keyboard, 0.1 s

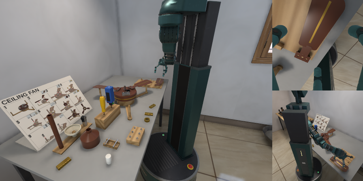R 269 399 1338, -10 99 4, 91 11 -39, 123, tips 0 -70 153, 60 35 152, -61 35 153. Base. Camera 1249, -1 41 91, 100 3 0

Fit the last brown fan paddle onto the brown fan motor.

> f1
